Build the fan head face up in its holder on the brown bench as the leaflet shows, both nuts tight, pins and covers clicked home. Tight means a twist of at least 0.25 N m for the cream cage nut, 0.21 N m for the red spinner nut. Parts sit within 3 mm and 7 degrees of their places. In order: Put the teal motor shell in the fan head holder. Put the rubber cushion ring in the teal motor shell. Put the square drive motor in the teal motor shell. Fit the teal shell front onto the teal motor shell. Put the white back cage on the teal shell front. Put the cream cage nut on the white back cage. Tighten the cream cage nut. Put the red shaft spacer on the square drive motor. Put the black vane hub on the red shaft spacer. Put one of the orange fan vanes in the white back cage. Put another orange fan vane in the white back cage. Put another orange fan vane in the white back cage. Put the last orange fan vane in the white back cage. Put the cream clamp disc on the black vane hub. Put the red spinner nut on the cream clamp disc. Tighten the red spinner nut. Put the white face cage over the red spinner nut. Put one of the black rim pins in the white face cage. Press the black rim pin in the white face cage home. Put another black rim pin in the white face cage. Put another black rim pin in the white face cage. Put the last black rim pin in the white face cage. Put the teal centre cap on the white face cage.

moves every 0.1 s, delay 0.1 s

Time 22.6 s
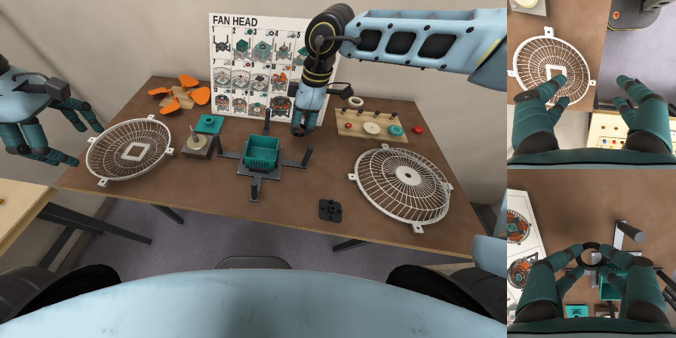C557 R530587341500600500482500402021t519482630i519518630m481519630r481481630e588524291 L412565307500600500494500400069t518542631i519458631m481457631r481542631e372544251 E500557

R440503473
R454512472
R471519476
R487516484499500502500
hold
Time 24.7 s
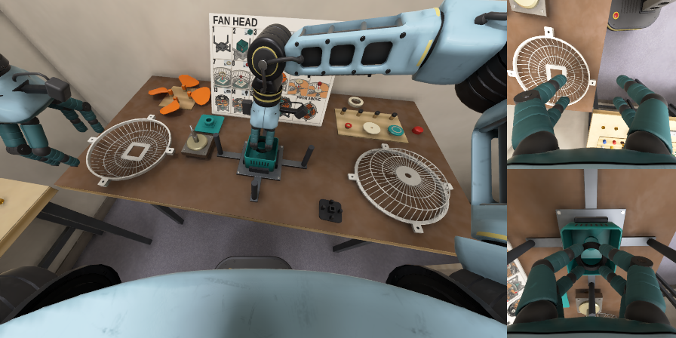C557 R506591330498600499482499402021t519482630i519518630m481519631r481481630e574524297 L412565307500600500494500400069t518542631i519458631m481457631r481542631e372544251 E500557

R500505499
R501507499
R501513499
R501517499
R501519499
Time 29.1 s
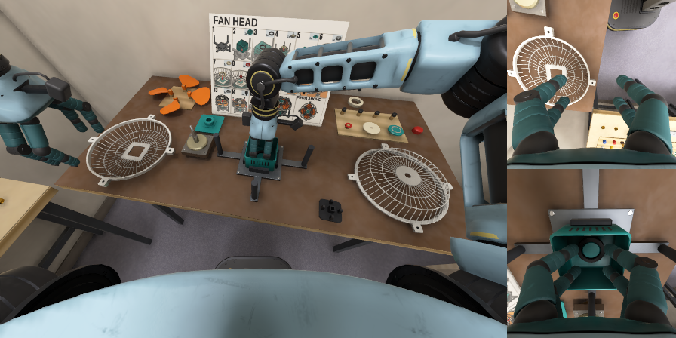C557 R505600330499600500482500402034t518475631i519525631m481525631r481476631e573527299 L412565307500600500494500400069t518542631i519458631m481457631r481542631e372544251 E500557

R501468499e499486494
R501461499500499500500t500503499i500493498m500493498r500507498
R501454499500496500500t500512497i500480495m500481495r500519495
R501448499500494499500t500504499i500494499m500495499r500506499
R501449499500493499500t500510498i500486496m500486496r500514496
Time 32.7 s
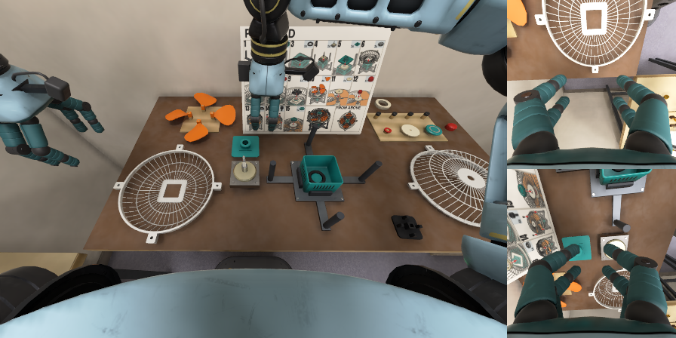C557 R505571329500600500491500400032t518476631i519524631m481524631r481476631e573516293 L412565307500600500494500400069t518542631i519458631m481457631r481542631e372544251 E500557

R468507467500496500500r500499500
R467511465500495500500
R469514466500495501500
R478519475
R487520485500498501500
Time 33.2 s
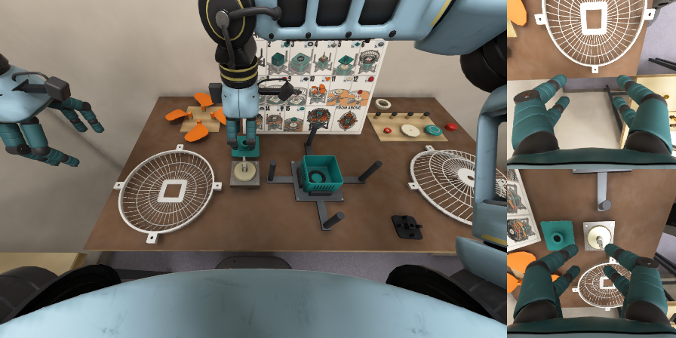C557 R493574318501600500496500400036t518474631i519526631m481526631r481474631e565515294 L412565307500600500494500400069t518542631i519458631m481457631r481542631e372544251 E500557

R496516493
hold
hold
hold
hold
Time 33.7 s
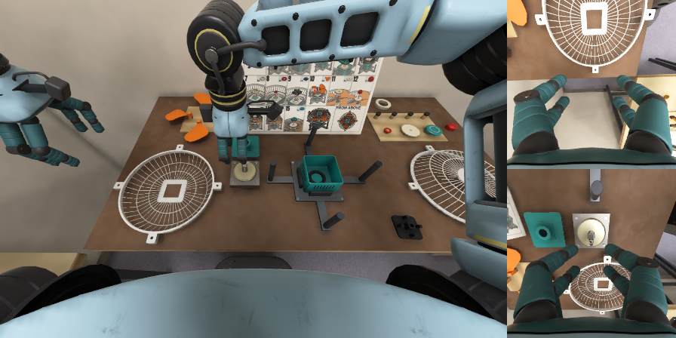C557 R489580313500600500499500400036t518474631i519526631m481526631r481474631e563516295 L412565307500600500494500400069t518542631i519458631m481457631r481542631e372544251 E500557

hold
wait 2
R500510500
R499522500
R499532500
R499535500
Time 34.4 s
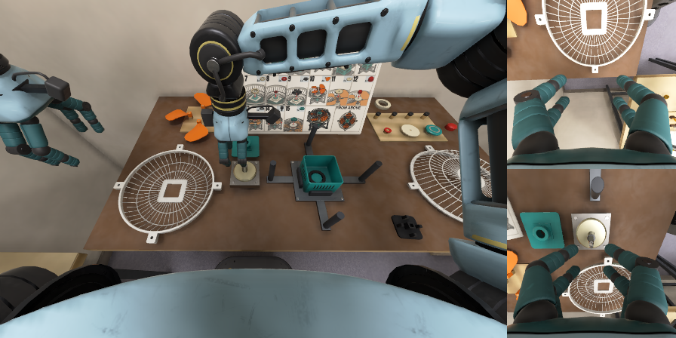C557 R488583313500600500499500400036t518474631i519526631m481526631r481474631e562518296 L412565307500600500494500400069t518542631i519458631m481457631r481542631e372544251 E500557

R500534499
R501531499t500505500i500494500m500494500r500506500
R501521499t500511500i500488500m500488500r500512500
R501511499t500511500i500488500r500512500
R501503499t500508500m500492500r500508500
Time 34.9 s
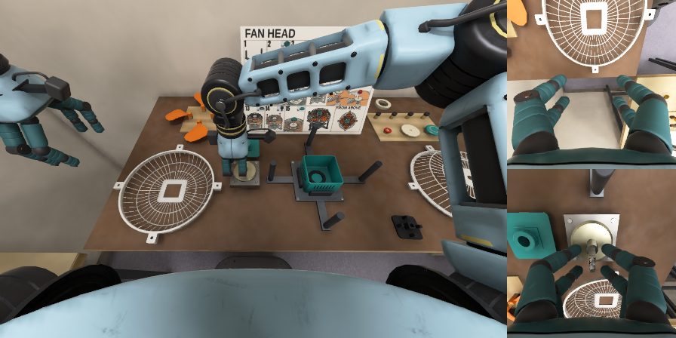C557 R488597314500600500499500400022t518481631i519519631m481519631r481481631e561523299 L412565307500600500494500400069t518542631i519458631m481457631r481542631e372544251 E500557

Rt500508497i500487495m500487495r500514495
Rt500518491i500471484m500471484r500529484
Rt500525485i500462474m500464475r500536474
Rt501525485i500461472m500470477r500530476
Rt501526485i500460470m500469476r500531475
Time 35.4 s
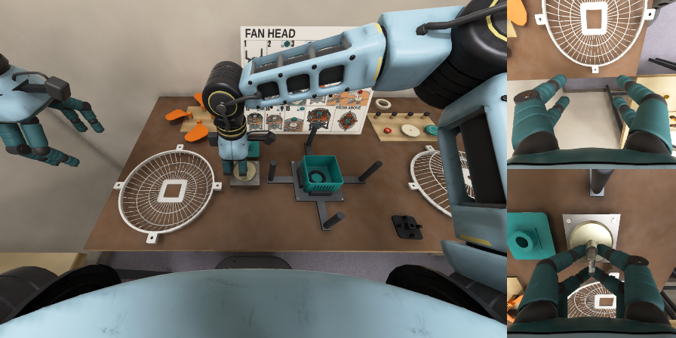C557 R488598314500600500499500400009t518488629i519513630m481505627r481495627e561523299 L412565307500600500494500400069t518542631i519458631m481457631r481542631e372544251 E500557

Ri500459470r500531475
R501497499t500527484i500459468m500468474r500532474
Rm500467474r500533473
R501495499t500528483i500458467m500467473r500533472
R501490499t500528482i500457465m500466471r500534471
R501484499
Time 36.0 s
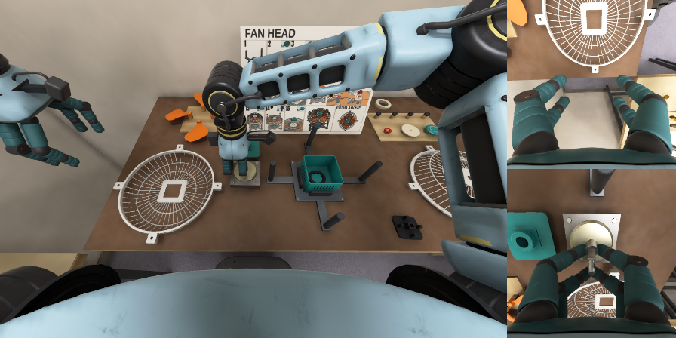C557 R488598313500600500499500400008t519488629i519513630m481505627r481495627e561523299 L412565306500600500494500400069t518542631i519458631m481457631r481542631e372544251 E500557

R501477499
R501474499
R501477498
hold
R501493498500500499500
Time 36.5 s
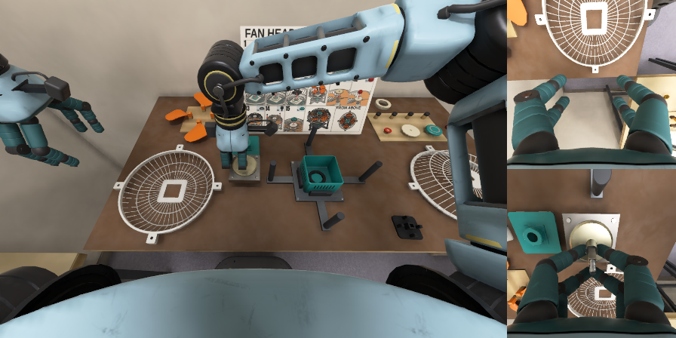C557 R488590314499600500499500400008t519488629i519512630m481505627r481496627e562520297 L412565306500600500494500400069t518542631i519458631m481457631r481542631e372544251 E500557

R501497499
hold
R501496499
R502489499
R502480499
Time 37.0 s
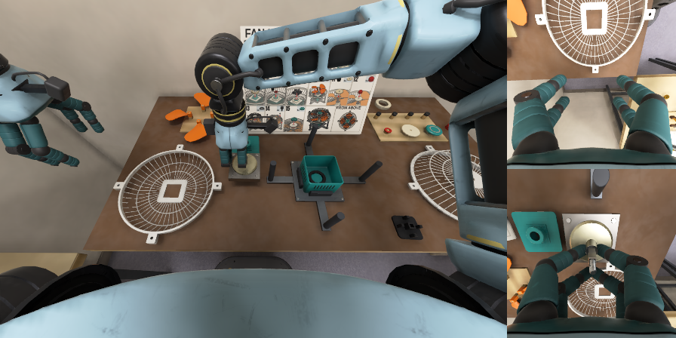C557 R488589314500600500499500400008t519488629i519512630m481505627r481496627e562520297 L412565306500600500494500400069t518542631i519458631m481457631r481542631e372544251 E500557

R504468498
R506459498e504484491
R512453498e508483489
R517452498e512484488
R523455498e518487488
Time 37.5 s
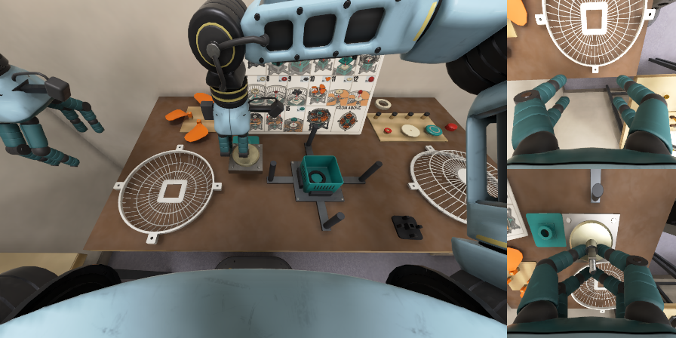C557 R489579313500600500499500400008t519488629i519512630m481505627r481496627e564515294 L412565306500600500494500400069t518542631i519458631m481457631r481542631e372544251 E500557

R529458498e523489488 L501499499
R537465497e529492488
R542473496e534495487
R547482496499500499500e538500486
R549490496e539504486
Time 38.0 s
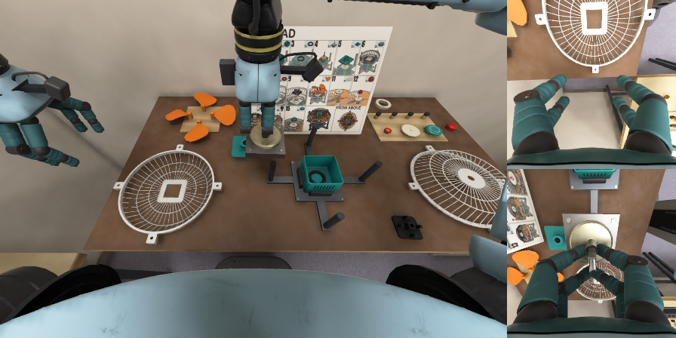C557 R502561313499600500499500400008t519488629i519512630m481505627r481496627e575511289 L412565307500600500494500400069t518542631i519458631m481457631r481542631e372544251 E500557

R550499497e540508486
R550506497e540512485
R549513496e539515485
R547518496e537518484
R543523496e534519485
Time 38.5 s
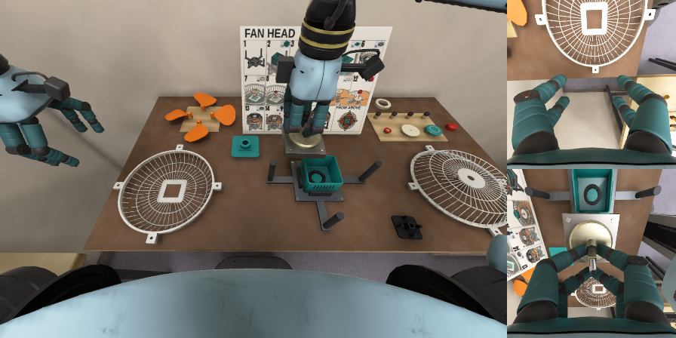C557 R522561312499600500499500400008t519488629i519512630m481505627r481496627e593515282 L412565307500600500494500400069t518542631i519458631m481457631r481542631e372544251 E500557

R539528497e530521486
R532533497e525521489
R525537497e520520492
R516534498e513516496
R509529498t500528483i501457464e506511499
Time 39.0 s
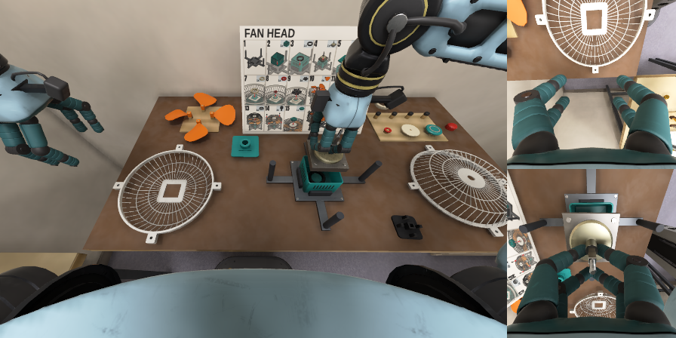C557 R537575311499600499499499400008t519488629i519512630m481505627r481496627e606524276 L412564307500600500494500400069t518542631i519458631m481457631r481542631e372544251 E500557

R503517498500499499500e502506501
Re500502502
hold
hold
hold
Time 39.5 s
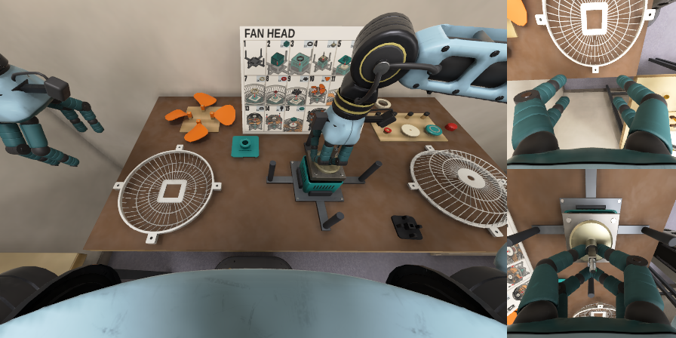C557 R540583310500600499500499400008t519488629i519512630m481505627r481496627e608527276 L412565307500600500494500400069t518542631i519458631m481457631r481542631e372544251 E500557

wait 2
Ri501457464
R500497499i501457464
Ri501457464
Ri501457464
Ri501457464
Ri501457464
Ri501457464
Ri501457464
Ri501457464
Ri502457464
Ri502457464
Ri502457464
Ri502457464
Ri502457464
Ri502457464
Ri502457464
Ri502457464
Ri502457464
Ri502457464
Ri502457464
Ri502457464
Ri502457463
Ri502457463
R500497499499500499500i502457463
R500498499498500498500i502457464
R499499500i502457463
R499500499499500498500i502457463
R500501499i502457463
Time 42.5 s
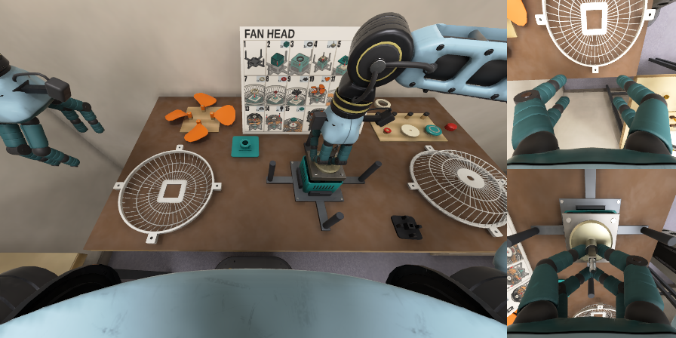C557 R539583311501600497500497400008t519488629i519512630m481505627r481496627e607527277 L412565307500600500494500400069t518542631i519458631m481457631r481542631e372544251 E500557

R501503498i502457463
R501508499i502457463
R500514499i502457463
R500518499i502457463
R500520499i502457463
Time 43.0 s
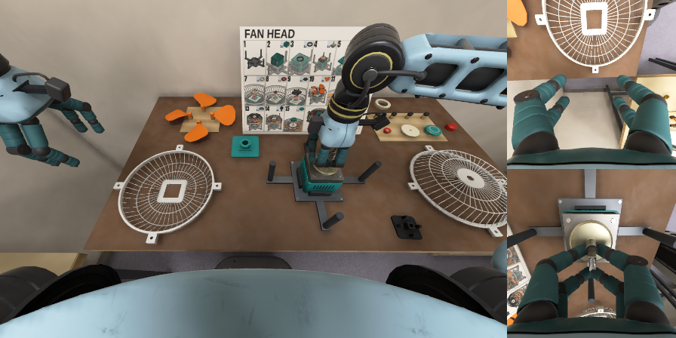C557 R539587311501600497499497400008t519488629i519512630m481505627r481496627e607528278 L412565307500600500494500400069t518542631i519458631m481457631r481542631e372544251 E500557

R501516498i502457463
Ri502457463
R500501498i502457463
Ri502457463
Ri502457463
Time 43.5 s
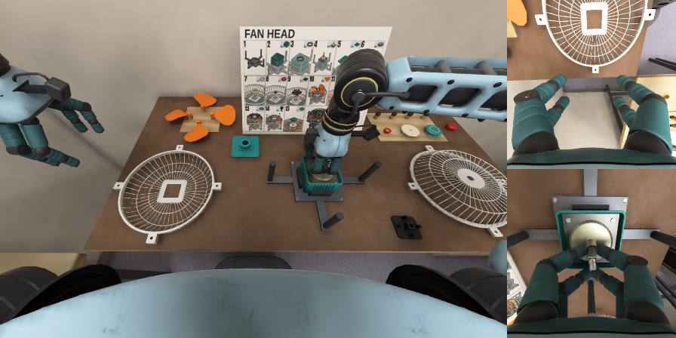C557 R539593310501600497499497400008t519488629i519512630m481505627r481496627e607531278 L412565307500600500494500400069t518542631i519458631m481457631r481542631e372544251 E500557

Ri502457463
R501500499t500515493i502474485m500481488r500520488
Rt500499500i500499500m500501500r500501500
R501499499t500498500i500502500m500502500r500498500
Rt500496500i500504500m500504500r500496500
Rt500493500i500508500m500509501r500489501
Rt500490501i500509500m500512502r500488502
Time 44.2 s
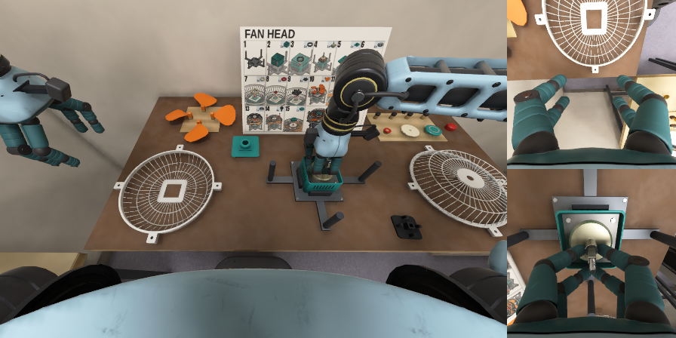C557 R540593311502600497499497400013t518485629i519515631m481508628r481493628e607531279 L412565307500600500494500400069t518542631i519458631m481457631r481542631e372544251 E500557

R500500499t500494502i500506501m500511503r500488503
Rm500508502r500492502
Rm500505502r500495502
R501499499r500497501
Rm500502501
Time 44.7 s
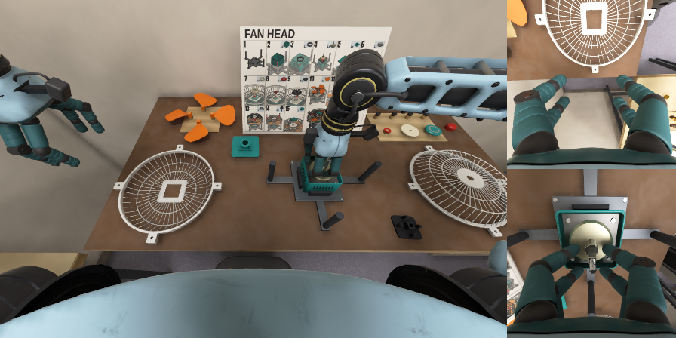C557 R539593311502600497499497400030t518477631i519523631m481520630r481480630e607531279 L412565307500600500494500400069t518542631i519458631m481457631r481542631e372544251 E500557

Rr500498500
R500499499m500501500
Rr500499500
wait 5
R500483500t500499500i500501500m500501500e499492497
R497465501t500498500i500502500m500502500r500498500e496484496
R491447506
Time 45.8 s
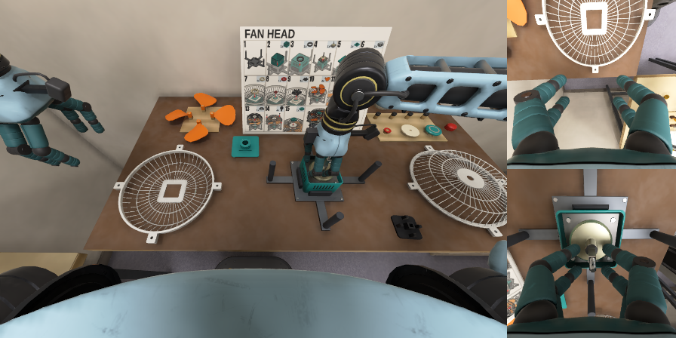C557 R539593311502600497499497400030t518477631i519523631m481523631r481477631e607530279 L412565307500600500494500400069t518542631i519458631m481457631r481542631e372544251 E500557

R483441510t500497500i500503500m500503500r500497500
R473442517501500501500
R464448523t500497500i500503500m500504500r500497500
R455460530
R448472534t500497500i500504500m500503500r500496500
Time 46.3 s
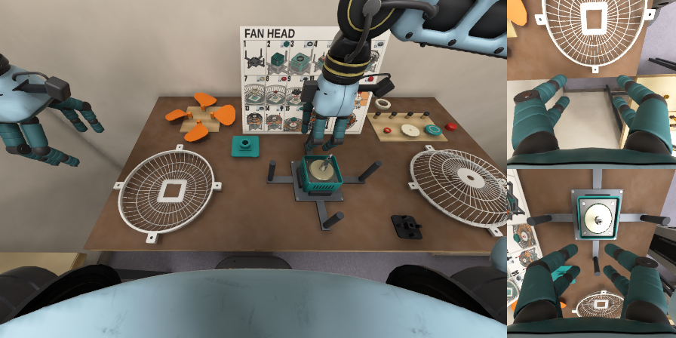C557 R531569316501600498499498400037t518473631i519526631m481526631r481474631e598520282 L412565307500600500494500400069t518542631i519458631m481457631r481542631e372544251 E500557

R444488536501501500500m500502500r500497500
R443502537t500498500m500502500
R445518536502501501500e441506523
R449531534
R456544529
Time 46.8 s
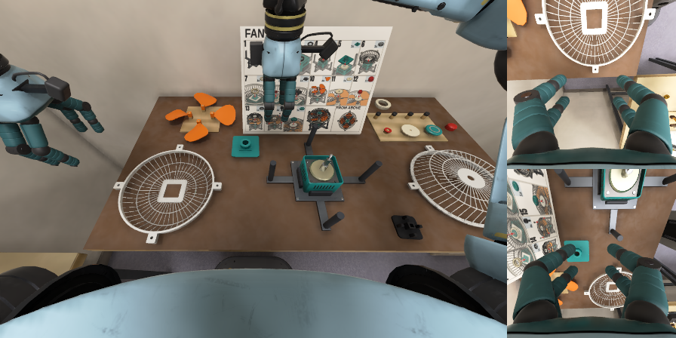C557 R509564332502600497498497400043t518470631i519530631m481530631r481470631e573517293 L412565307500600500494500400069t518542631i519458631m481457631r481542631e372544251 E500557

R464553524
R473561518
R481564512503500502500
R489559507
R495548503
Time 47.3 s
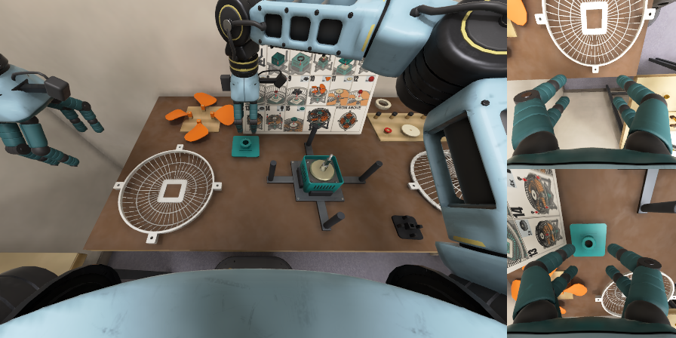C557 R495583342501600498498498400044t518470631i519530631m481530631r481470631e557527300 L412565307500600500494500400069t518542631i519458631m481457631r481542631e372544251 E500557

R499530500
R500515499
hold
hold
R501500499500500500500
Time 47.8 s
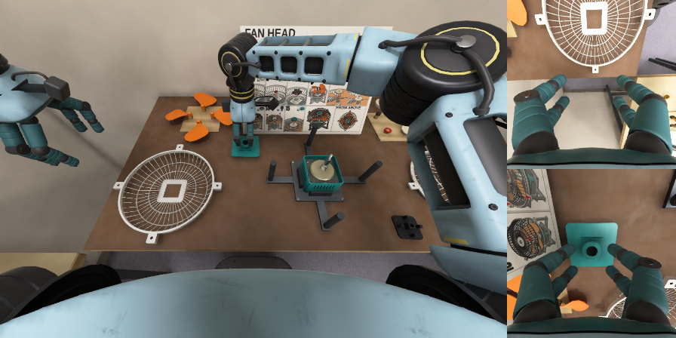C557 R492599343500600500498500400044t518470631i519530631m481530631r481470631e557533302 L412564306500600500494500400069t518542631i519458631m481457631r481542631e372544251 E500557

hold
hold
R501499499
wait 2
R501507499
R501514499
R501520498
R501519498t500506500i500493500m500494500r500506500
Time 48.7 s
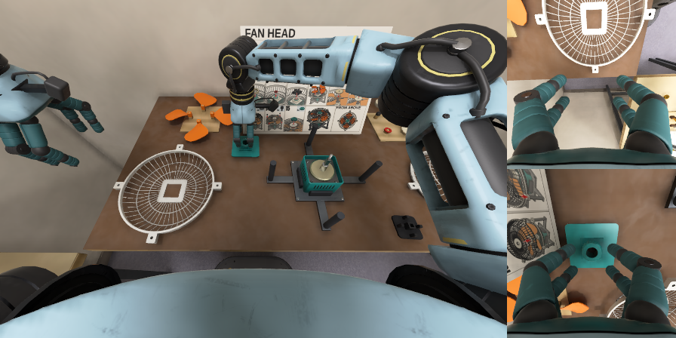C557 R492600343500600500498500400044t518470631i519530631m481530631r481470631e556534303 L412565307500600500494500400069t518542631i519458631m481457631r481542631e372544251 E500557

R501513498t500512500i500487500m500488500r500512500
R501507499t500512500m500488500r500512500
Rt500511500m500488500r500511500
R501501499t500509497i500486495m500487496r500513496
Rt500520490i500469484m500471485r500529485
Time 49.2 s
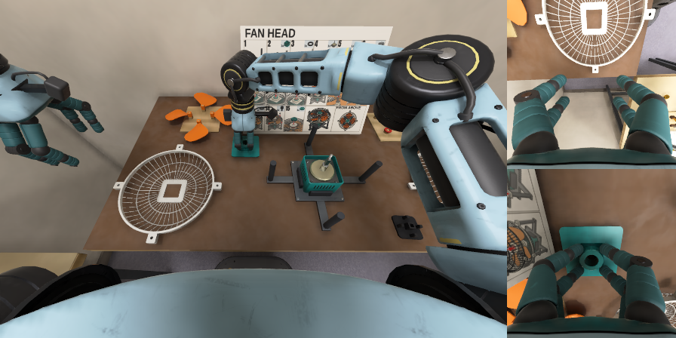C557 R492606343500600500498500400020t518483631i519518631m481518631r481482631e556536303 L412565307500600500494500400069t518542631i519458631m481457631r481542631e372544251 E500557

R501499499t500515493i500475488m500478489r500523489
R501498499t500511495i500481492m500483492r500517492
R501496499t500512495i500479490m500481491r500519491
R501491499
R501486499i500478490m500480491r500520491
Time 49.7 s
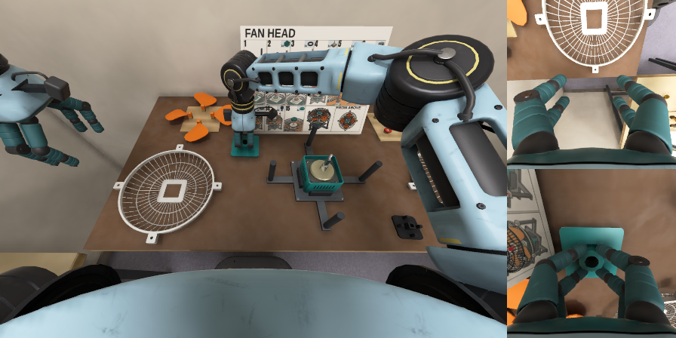C557 R492606343500600500498500400011t519487629i519514630m481513629r481487629e556536303 L412565306500600500494500400069t518542631i519458631m481457631r481542631e372544251 E500557

R501479499
R501476499m500481491
R501481499
R501489499
Ri500479491m500482492r500519491
